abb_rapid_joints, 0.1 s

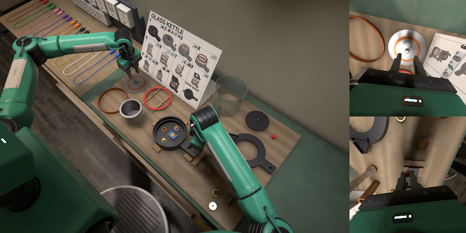R joints 72 41 -71 114 -99 102 -32, 521 -164 93, 0 0 -100, -98 -20 0, 12. L joints 89 54 -93 94 -91 87 -51, 619 334 81, -1 0 -100, 100 -4 -1, 34. Torso joints 558. Base. Camera 217 -350 916, 35 37 -86, 65 -75 -6
T_ROB_R: MoveAbsJ [72.5,40.9,-70.8,113.8,-99.4,101.9,-32.0], vmax, fine, tool0;
T_ROB_R: g_MoveTo 12.5;
T_ROB_L: MoveAbsJ [89.2,53.5,-92.7,94.4,-90.8,86.9,-51.4], vmax, fine, tool0;
T_ROB_L: g_MoveTo 34.3;
Set_torso [557.8];
Set_base [0.0,0.0,0.0];

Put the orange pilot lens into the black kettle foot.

T_ROB_R: MoveAbsJ [76.5,35.1,-75.4,112.5,-97.9,100.1,-26.5], vmax, fine, tool0;
T_ROB_R: g_MoveTo 0.0;
T_ROB_L: MoveAbsJ [89.5,53.5,-92.6,94.4,-90.6,87.2,-51.4], vmax, fine, tool0;
Set_torso [554.4];
Set_base [0.1,0.0,0.0];
